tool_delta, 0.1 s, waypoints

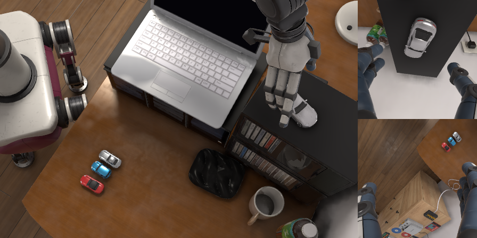R -452 687 202, 0 100 0, 96 0 27, 126, tips 0 -75 145, 23 74 147, 0 74 147, -23 74 147. L 241 776 345, 31 90 -29, 57 7 82, 99, tips 0 58 146, 23 -59 147, 0 -59 147, -23 -100 132. Camera 1210, 0 94 33, 100 0 0

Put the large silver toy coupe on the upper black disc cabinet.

R500500500 L511489472500500500527t500516500i500486500m500485500r500496496
